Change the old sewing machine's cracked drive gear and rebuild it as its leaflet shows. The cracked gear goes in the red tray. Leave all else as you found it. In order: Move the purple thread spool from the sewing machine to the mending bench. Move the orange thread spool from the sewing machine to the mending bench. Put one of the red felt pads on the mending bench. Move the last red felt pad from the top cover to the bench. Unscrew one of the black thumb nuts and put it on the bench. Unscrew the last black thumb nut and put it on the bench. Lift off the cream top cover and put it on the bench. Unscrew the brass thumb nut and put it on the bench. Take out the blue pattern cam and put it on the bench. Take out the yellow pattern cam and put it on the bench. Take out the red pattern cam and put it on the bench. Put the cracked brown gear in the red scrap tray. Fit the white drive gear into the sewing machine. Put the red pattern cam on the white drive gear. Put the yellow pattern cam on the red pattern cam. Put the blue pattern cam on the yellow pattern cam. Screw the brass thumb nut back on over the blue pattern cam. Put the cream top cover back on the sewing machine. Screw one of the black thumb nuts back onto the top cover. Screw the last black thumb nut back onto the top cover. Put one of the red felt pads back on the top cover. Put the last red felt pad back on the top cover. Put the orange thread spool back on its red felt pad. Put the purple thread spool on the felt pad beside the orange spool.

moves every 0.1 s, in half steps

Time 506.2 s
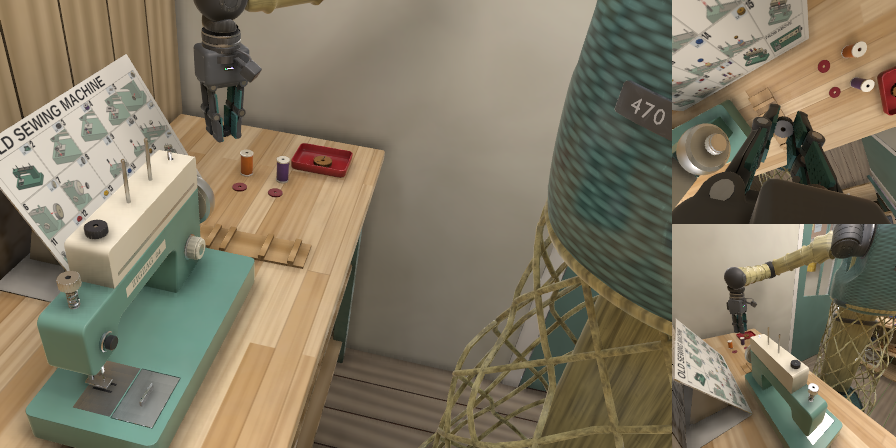C535 R461621492500600500581500558022e567552549

R500464474500466500500
R501466475500466500500
R502466473500466500500
R500464472500464500500e484490502
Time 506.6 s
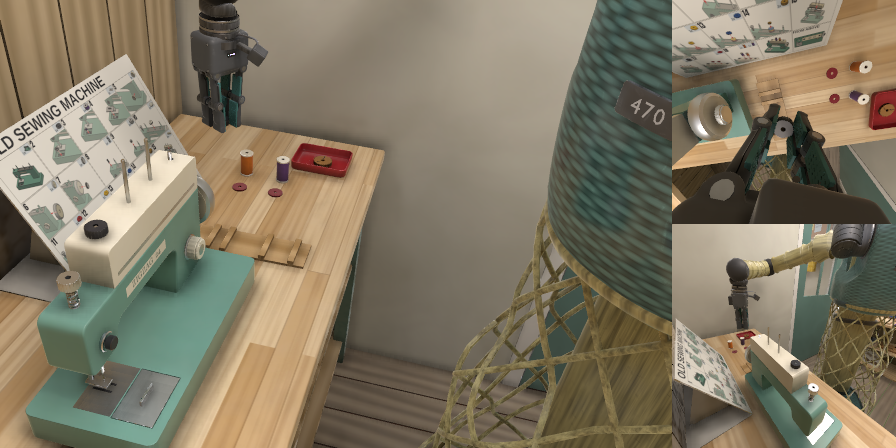C535 R461613486499600500563500578022e564548549

R500464474500464500500
R500466474501466498500
R498468473501466498500
R497468471498466499500
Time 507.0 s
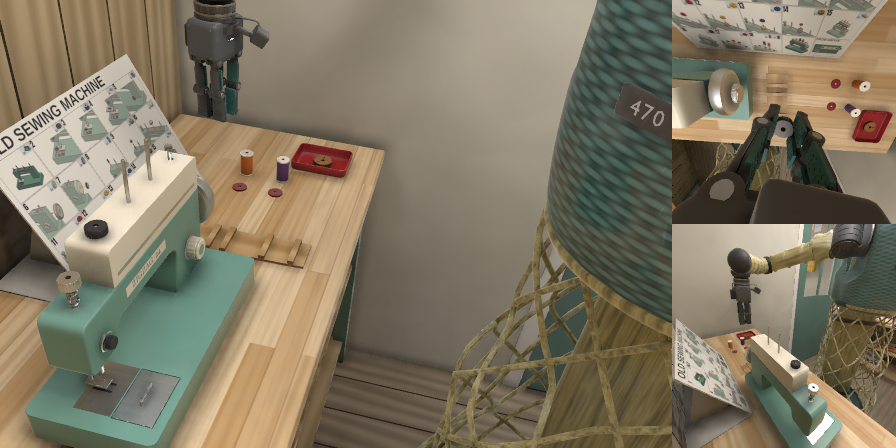C535 R460606480500600500539500592022e559545550

R495470470498466499500
R495472470500466500500
R495476468500464500500
R494478467500464500500
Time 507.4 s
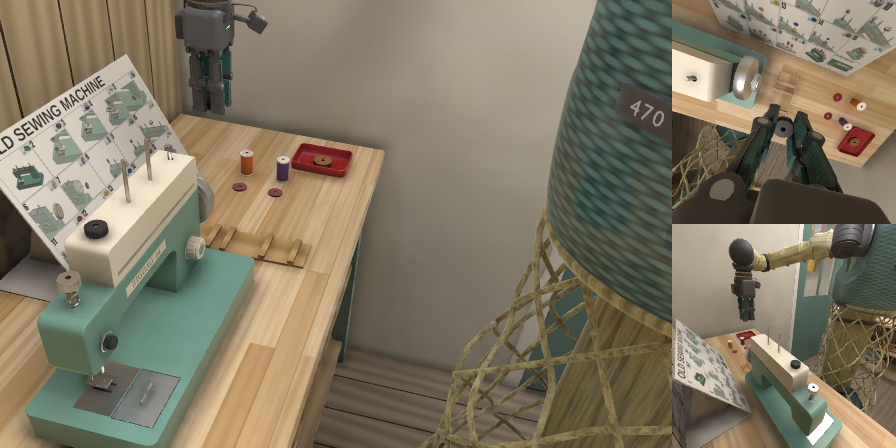C535 R459600474500600500513500599022e554542550

R492480465500466500500
R491480462500466500500
R488484459500466500500
R486486458500466500500
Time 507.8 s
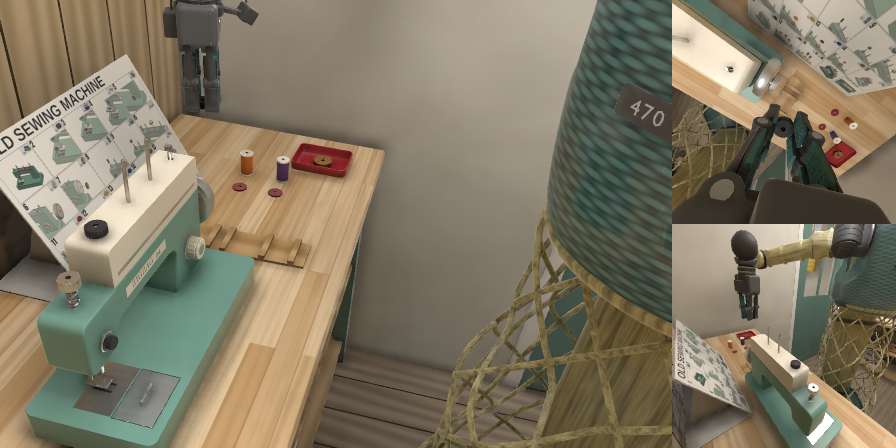C535 R457597465500600500487500599022e545538549

R486490458500466500500
R487494456500464500500
R486498454500464500500
R485500451498466499500
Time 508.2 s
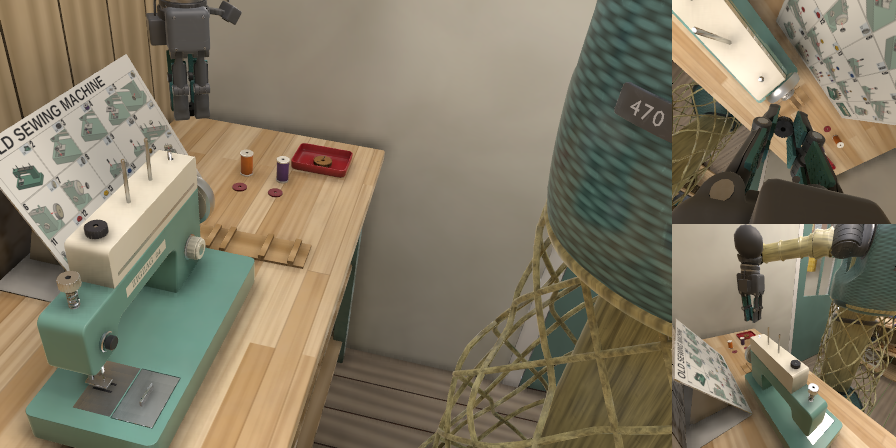C535 R454596455500600500460500592022e534532547

R485500451497466501500
R484498453499466502500
R485500455500466500500
R488504461500468500500
